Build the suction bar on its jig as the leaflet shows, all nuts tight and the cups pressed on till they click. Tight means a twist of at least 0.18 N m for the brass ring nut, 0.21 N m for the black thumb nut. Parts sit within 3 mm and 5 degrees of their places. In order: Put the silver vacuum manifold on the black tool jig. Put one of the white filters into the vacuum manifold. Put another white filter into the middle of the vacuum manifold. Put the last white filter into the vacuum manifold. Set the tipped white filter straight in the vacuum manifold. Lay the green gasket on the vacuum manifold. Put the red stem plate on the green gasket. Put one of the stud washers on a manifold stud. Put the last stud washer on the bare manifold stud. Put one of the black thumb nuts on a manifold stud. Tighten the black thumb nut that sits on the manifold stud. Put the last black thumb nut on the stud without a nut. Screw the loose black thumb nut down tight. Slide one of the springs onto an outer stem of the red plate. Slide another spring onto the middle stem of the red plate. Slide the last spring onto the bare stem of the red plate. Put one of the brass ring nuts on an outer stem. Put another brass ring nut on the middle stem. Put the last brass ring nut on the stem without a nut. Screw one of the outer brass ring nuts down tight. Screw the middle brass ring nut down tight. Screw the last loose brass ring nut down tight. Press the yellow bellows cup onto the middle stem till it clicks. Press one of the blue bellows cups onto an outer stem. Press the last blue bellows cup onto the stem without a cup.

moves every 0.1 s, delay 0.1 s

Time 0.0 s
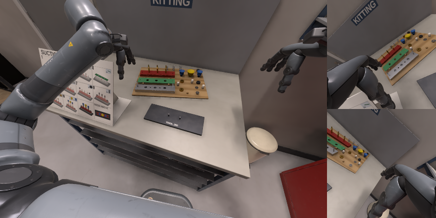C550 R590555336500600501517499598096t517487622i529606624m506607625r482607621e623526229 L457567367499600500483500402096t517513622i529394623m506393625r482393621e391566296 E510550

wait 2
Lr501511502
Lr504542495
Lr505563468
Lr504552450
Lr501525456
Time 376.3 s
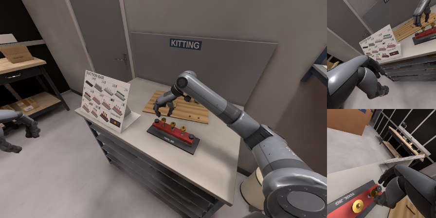C539 R498601372499600500400499504034t517521623i526572625m506572625r487540566e581580312 L396568304500600501500501400032t517478624i526429624m506429624r487460567e385522190 E483538

R500504500500488500500
R500503500500493500500
hold
hold
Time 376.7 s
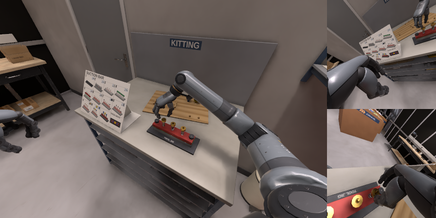C539 R498603372499600500401499485034t517521623i526572625m506572625r487540566e578580314 L396568304500600501500501400032t517478624i526429624m506429624r487460567e385522189 E483538

R500500500500500500500
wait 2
R501505499
R501512499
R500517499
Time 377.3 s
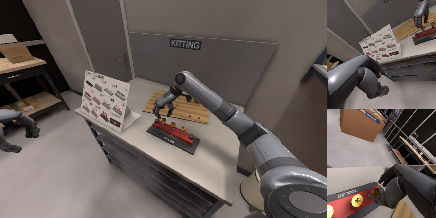C539 R498603371499600500401499485034t517521623i526572625m506572625r487540566e578580314 L396568304500600501500501400032t517478624i526429624m506429624r487460567e385522190 E483538

R500518499i500499500
R500513499500498500500t500504499i500497499m500498499
R499505500500493500500t500501500i500499500m500499500
R499500500500476499500t500504500i500498500m500498500
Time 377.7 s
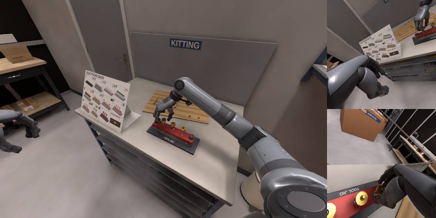C539 R498610371499600500401499484033t517522623i526571625m506572624r487540566e578583313 L396568304500600501500501400032t517478624i526429624m506429624r487460567e385522189 E483538

R500499501500457499500t500500501
R500499501500448500500t500503500i500495500m500495500
R500499501500450500500t500504500i500495500e462472521
R500499500500470500500i500495500m500495500e479475514
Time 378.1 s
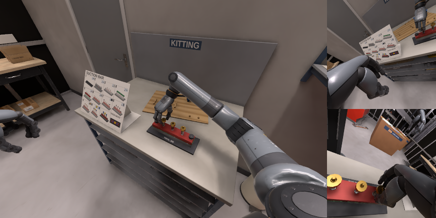C539 R498611371499600500424499436028t517524624i525569625m506570624r487540566e565577320 L396568304500600501500501400032t517478624i526429624m506429624r487460567e385522189 E483538

R501498500500496500500t500502500i500499500m500499500e501486504
R501499499500524500500t501514496i500494498m500495498r500500498e526498494
R500500499500545500500t502527491i499488496m500490495r500500497
R500500498500554500500t503530488i499486495m500487494e548516477
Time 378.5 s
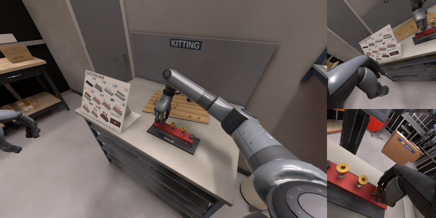C539 R498611372500600500425500434020t517528623i525564624m506565624r487540565e571572320 L396568304500600501500501400032t517478624i526429624m506429624r487460567e385522189 E483538

R499500498500556500500t503527490m500488495r500500497
R499500499500556501500i499486495m500486495r500500497
R498499499500556501500t504525491i499487496m500487495
R498500499500555501500t504523492i499488496m500488495r500500497
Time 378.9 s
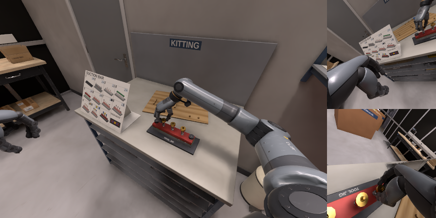C539 R498611372500600500400500501017t516530623i525563624m506565624r487540562e584576312 L396568304500600501500501400032t517478624i526429624m506429624r487460567e385522190 E483538

R498500499500554501500t504519494i499491497m500490496 L500500500
R498499500500554500500t504517495i499492498m500492497r500501497
R498499500501555500500t504515496i499493498
R498499500501556500500t503514496m500493498r500501498
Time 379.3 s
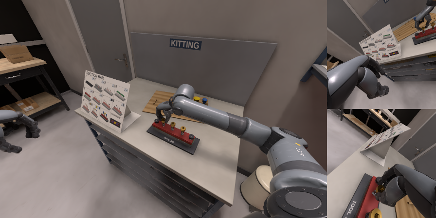C539 R497611372500600499432501573018t516529623i525563624m506565624r487541559e590578307 L395568304500600501500501400032t517478624i526429624m506429624r487460567e384522189 E483538

R498499500501556500500t502511497i500494498m500495498
R499499501501556500500t501504499i500498499m500498499r500500501
R499498501501554500500t500499500i500501500m500501500
R499498500501533499500t500499500i500501500
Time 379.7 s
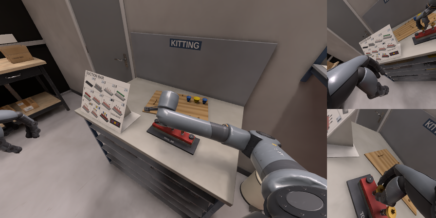C539 R497611372499600499508501600019t517528623i525564624m506565624r487542557e577586311 L396568304500600501500501400032t517478624i526429624m506429624r487460567e385522189 E483538

R500499500501508499500t500499500i500502500m500502500
R502500500500480500500t500498500i500503500m500501499
R502500499500458500500t500496500i500504500m500503499e539488490
R501500498500447500500t500496500
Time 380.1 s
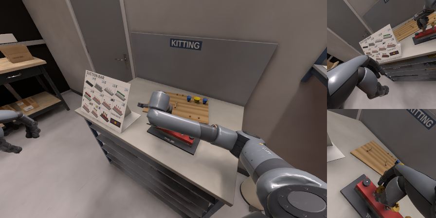C539 R498611372499600500524500597023t517526623i525566624m506567624r487541559e573588312 L396568304500600501500501400032t517478624i526429624m506429624r487460567e385522189 E483538

R501500498500445500500i500502500m500501500
R501500499500445501500i500502500m500501501r500499503
R501499500500445501500r500499505
R501499500500446501500m500501501r500499506
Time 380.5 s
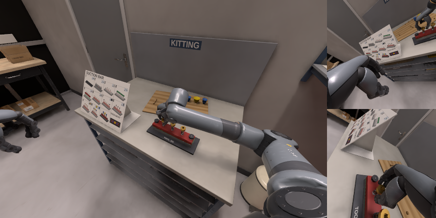C539 R497611371500600500447501585030t517523623i526569624m506570624r487541559e588580307 L396568304500600501500501400032t517478624i526429624m506429624r487460567e385522189 E483538

R501498500500447502500i500501500r500500505
R501499501500447501500
R500498501500446501500
R500499501499445501500r500500501
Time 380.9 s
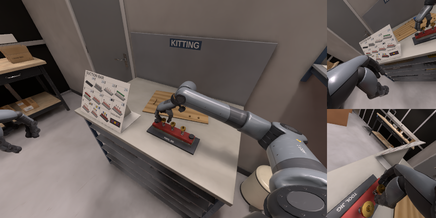C539 R498611372500600501402500520031t516522623i526570624m506571625r487540566e588574310 L396568304500600501500501400032t517478624i526429624m506429624r487460567e385522190 E483538

R500499500499444501500t500501500m500498500
R500498500499444500500t500504500i500497500m500495500
R500498500500446500500m500495500
R500498500500465500500t500504501i500497501m500495500
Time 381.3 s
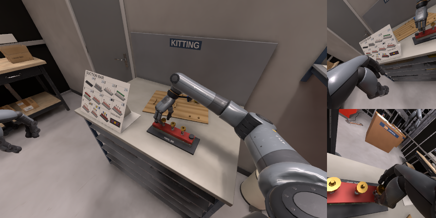C539 R498611372499600500419499442029t517524623i526570624m506569625r487540567e571572320 L396568304500600501500501400032t517478624i526429624m506429624r487460567e385522189 E483538

R500499500500489499500t500503501i500497501
R501500499500516499500t500498500i500496500
R501500499500538499500t501508498i500496499m500495498r500500499
R501501499499549500500t502519494i499493497m500491496r500500497e545508481
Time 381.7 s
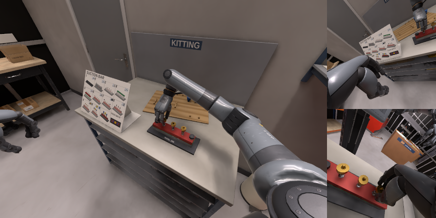C539 R498610372499600501426500432023t516526624i525565625m506565625r487540567e570572321 L396568304500600501500501400032t517478624i526429624m506429624r487460567e385522189 E483538

R500500499500552501500t503525491i499490496m500488494
R499500499500552501500m500487495r500500497
R499500500500552501500t502523492i499489497m500485494r500500497
R499499500500552500500r500500497
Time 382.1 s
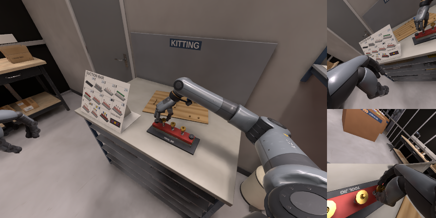C539 R498611371500600500400500493017t517530623i525564624m506565624r487540564e584574314 L396568304500600501500501400032t517478624i526429624m506429624r487460567e385522190 E483538

R499499500500551500500t502522492i499490497r500500497
R499500501500551501500t502519494i499491497m500487495r500500497
R499499501501551501500t501517495i499493498m500489496
R500499501500552500500t501516495i500494498r500501498
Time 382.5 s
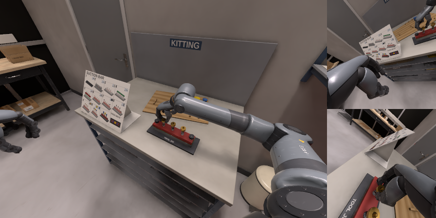C539 R498611371500600499424500565017t517530623i525563624m506565624r487540560e592575308 L396568304500600501500501400032t517478624i526429624m506429624r487460567e385522190 E483538

R500499501500552500500t501513497i500495499m500492497
R500499502501552499500t500505499i500498500m500496499
R500499502501550499500t501500500i500500499m500501500r500499501
R500499501500534500500t500500499i500501500
